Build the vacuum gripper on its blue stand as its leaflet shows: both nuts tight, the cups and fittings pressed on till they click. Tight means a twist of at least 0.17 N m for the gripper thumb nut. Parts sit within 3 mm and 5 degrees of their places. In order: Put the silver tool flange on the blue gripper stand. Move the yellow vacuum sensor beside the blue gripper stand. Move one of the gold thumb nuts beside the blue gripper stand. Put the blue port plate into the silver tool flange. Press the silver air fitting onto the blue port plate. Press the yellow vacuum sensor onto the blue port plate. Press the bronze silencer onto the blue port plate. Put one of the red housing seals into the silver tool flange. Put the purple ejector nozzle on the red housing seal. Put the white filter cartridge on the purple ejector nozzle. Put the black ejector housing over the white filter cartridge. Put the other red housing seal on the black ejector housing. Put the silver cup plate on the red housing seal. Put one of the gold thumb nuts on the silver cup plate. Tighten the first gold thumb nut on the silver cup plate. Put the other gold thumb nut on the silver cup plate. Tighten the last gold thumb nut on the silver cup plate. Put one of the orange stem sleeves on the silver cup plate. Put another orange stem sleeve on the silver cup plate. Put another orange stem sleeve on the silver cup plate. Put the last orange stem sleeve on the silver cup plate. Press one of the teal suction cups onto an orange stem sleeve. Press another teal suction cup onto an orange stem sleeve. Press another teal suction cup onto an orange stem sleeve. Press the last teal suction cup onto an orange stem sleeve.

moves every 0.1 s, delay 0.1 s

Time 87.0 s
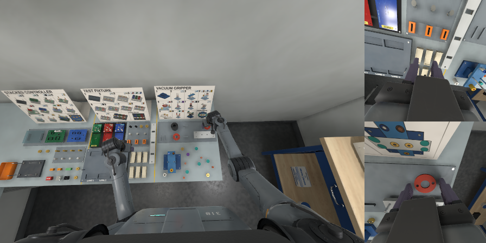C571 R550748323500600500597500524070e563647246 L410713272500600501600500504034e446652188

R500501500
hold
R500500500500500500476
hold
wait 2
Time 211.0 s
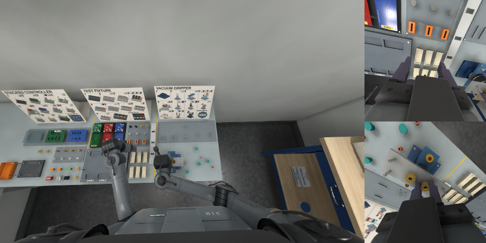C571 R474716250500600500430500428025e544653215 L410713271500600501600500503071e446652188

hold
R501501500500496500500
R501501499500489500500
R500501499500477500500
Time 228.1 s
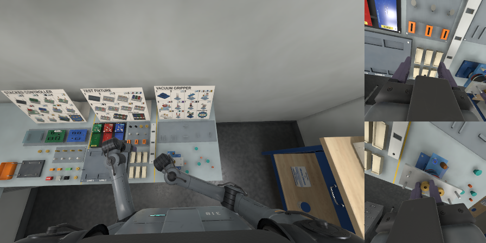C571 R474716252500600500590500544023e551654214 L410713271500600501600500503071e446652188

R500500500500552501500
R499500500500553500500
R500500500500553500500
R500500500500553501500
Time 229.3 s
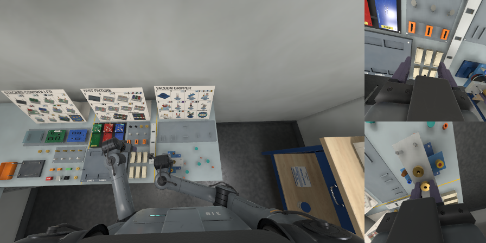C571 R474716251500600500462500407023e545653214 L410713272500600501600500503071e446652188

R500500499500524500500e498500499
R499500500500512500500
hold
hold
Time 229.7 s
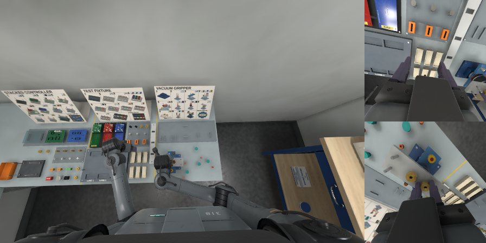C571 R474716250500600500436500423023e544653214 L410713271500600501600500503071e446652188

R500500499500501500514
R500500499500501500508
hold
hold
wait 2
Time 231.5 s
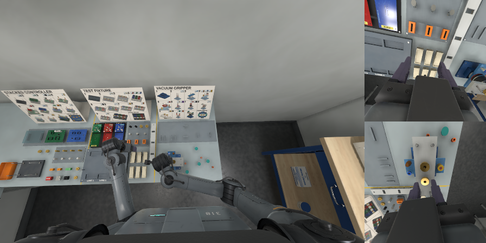C571 R475709251501600500535500406031e554654219 L410713271500600501600500503071e446652188

R500500500500456500500
R500498499500466500500
R500495500500478500497
R503492499500488500500
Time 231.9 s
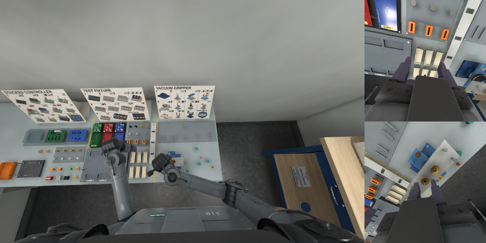C571 R475708252500600501581500441031e556654217 L410713271500600501600500503071e446652188

R506491496499493500500
R512497488499494500500
R518506480500492500500
R524516475500489500500
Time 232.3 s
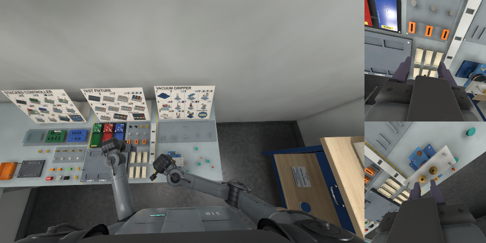C571 R479706248500600500588500452028e562654215 L410713272500600501600500503071e446652188

R527523474500486500500
R527528473500486500500
R526531474500486500500
R524533476500485500500
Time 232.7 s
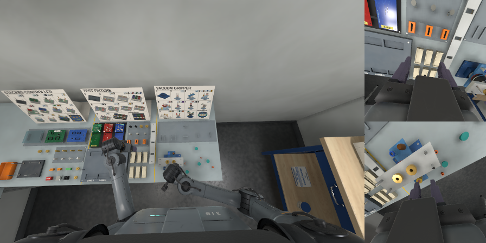C571 R491719235500600500597500474028e575653206 L410713271500600501600500503071e446652188

R522533478500485500500
R520532481500487500500
R518531484500488500500
R512528489500490501500
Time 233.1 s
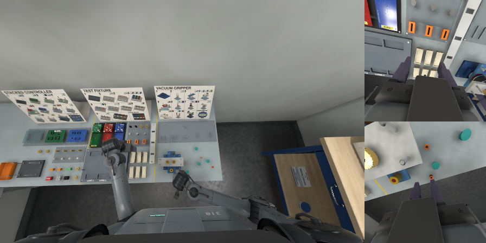C571 R500733227500600500600500495028e581651200 L410713271500600501600500503071e446652188

R506524493500492501500
R502518497500496500500
R500513499
hold
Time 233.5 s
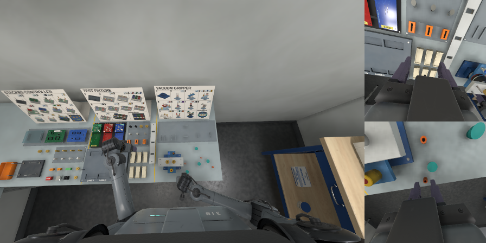C571 R502741225500600500600500502028e580651199 L410713271500600501600500503071e446652188

hold
R500500500
hold
R500501500
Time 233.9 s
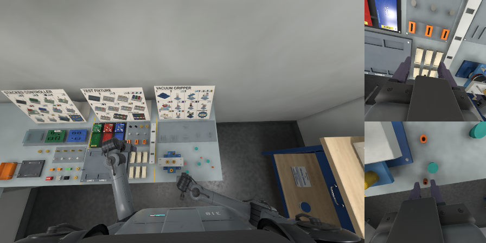C571 R502743225500600500600500502028e580651199 L410713271500600501600500503071e446652188

R499506501
R500511501
R500512500
R501510500
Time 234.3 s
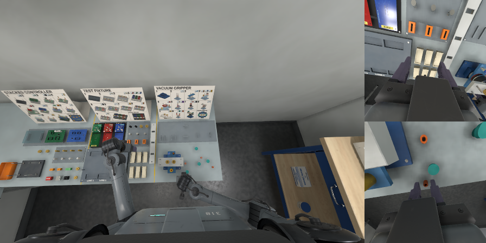C571 R502746225500600500600500502028e578652198 L410713271500600501600500503071e446652188

hold
R500501500
R500500500500500500472
hold
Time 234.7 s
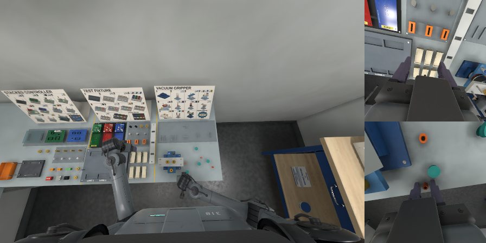C571 R502748225500600500600500502028e578652198 L410713271500600501600500503071e446652188

R500500500
hold
hold
hold
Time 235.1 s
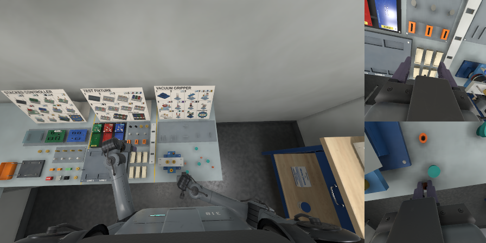C571 R502748225500600500600500502012e578652198 L410713271500600501600500503071e446652188

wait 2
R500494500
R500486500
R500477500
R500469502
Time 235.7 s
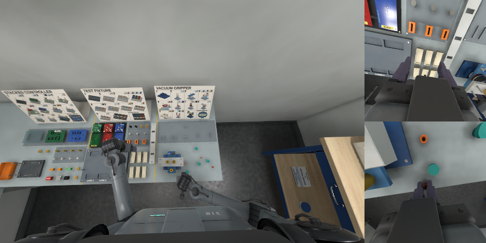C571 R502742225500600500600500502012e580651198 L410713271500600501600500503071e446652188

R499462506
R499458511
R497457517
R496459523
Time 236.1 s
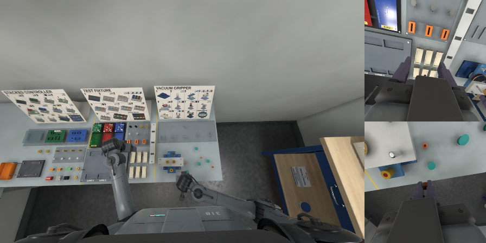C571 R501724230499600500600501502012e585651202 L410713271500600501600500503071e446652188

R495462529
R494464534
R494469536
R494475536
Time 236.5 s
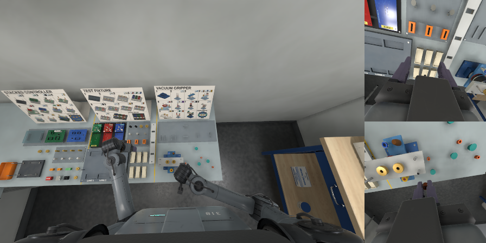C571 R498707246500600500600500502012e580652204 L410713271500600501600500503071e446652188

R494484534
R494492529
R496502519
R499510510
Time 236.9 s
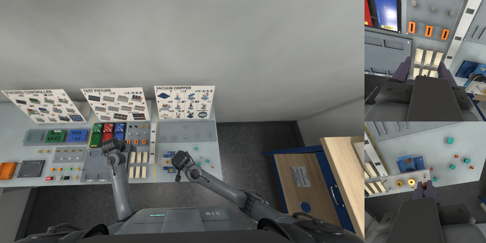C571 R496705257500600500600500502012e572654207 L410713272500600501600500503071e446652188

R500512504
R500510501
R500506500
hold
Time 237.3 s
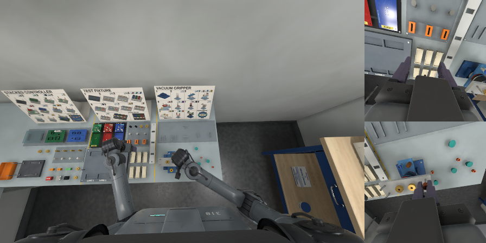C571 R496708257500600500600500502012e571654207 L410713271500600501600500503071e446652188

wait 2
R500501499
R501502499
R501503499
R500504500
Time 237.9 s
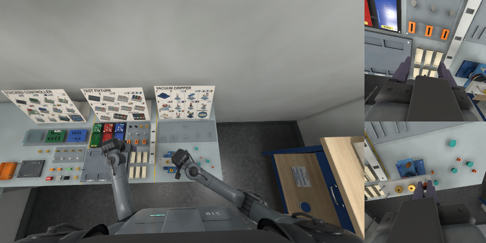C571 R497709257500600500600500502012e571654206 L410713271500600501600500503071e446652188

R500504500
R500503500
R500502500
hold
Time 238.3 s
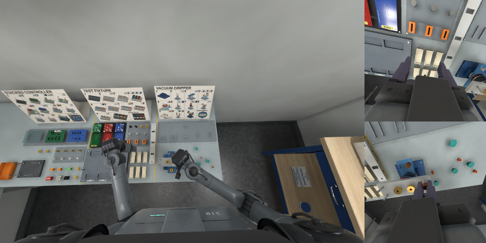C571 R497710257500600500600500502012e571654206 L410713271500600501600500503071e446652188

hold
R500503500
R500507500
R500509500
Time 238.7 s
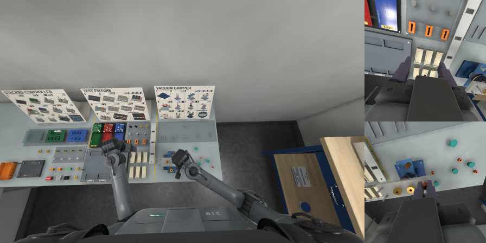C571 R496712257500600500600500502012e571654206 L410713271500600501600500503071e446652188

R500510499
R500509500
R500506500
hold
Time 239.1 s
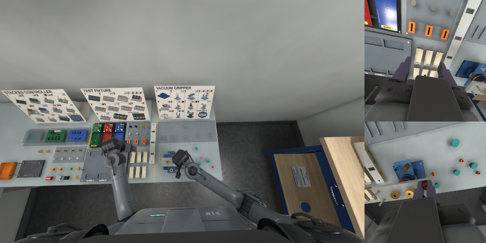C571 R497716257500600500600500502012e570654205 L410713271500600501600500503071e446652188

hold
R500501500500500500514
R499501500500500500513
hold
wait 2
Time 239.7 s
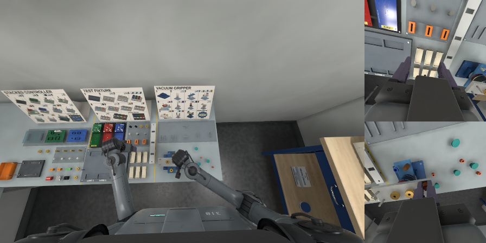C571 R496716257500600500600500502019e570654205 L410713271500600501600500503071e446652188

R500500500
R500498500
R501492500
R501485499
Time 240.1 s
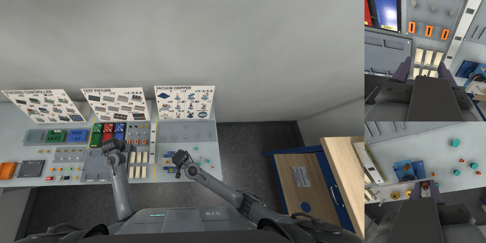C571 R496714257500600500600500502025e571654205 L410713271500600501600500503071e446652188

R503479500
R506478501500500500503
R514488502
R524501502
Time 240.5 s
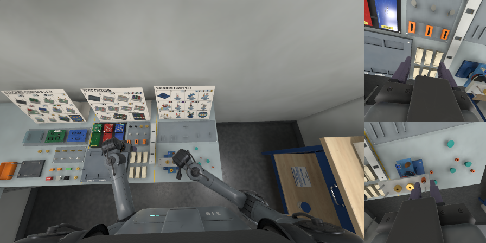C571 R501707257499600500600501502025e574653205 L410713272500600501600500503071e446652188

R533513502
R538521502
R539527502
R538530502
